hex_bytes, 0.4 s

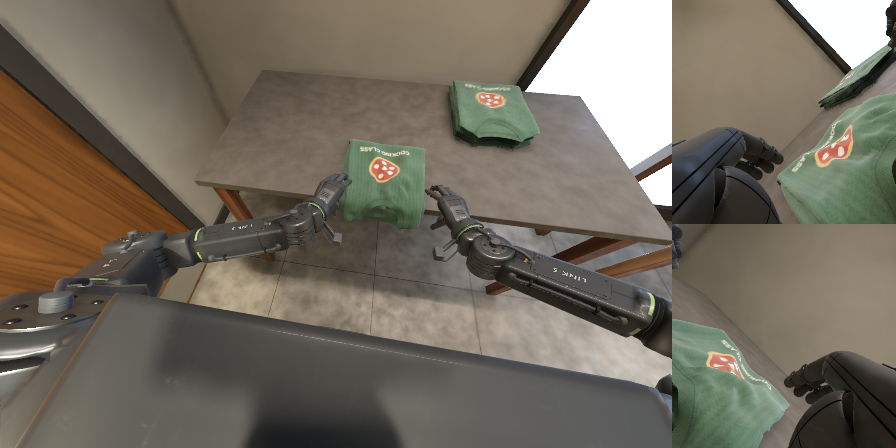R 257 502 339, -9 83 55, -13 -56 82, 81, tips 12 -10 103, 18 89 104, 3 90 105, -11 91 102, -23 86 87. L 15 501 378, 26 83 49, -38 56 -73, 81, tips 13 11 103, 17 -89 104, 3 -89 105, -11 -90 102, -23 -88 86. Base. Camera 586, 0 86 50, 100 0 0

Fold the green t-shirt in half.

7308A08FB75B8E86B900080080080080080080080080080080080080080080080073B77590E8848EA955000800800800800800800800800800800800800800800800800800800
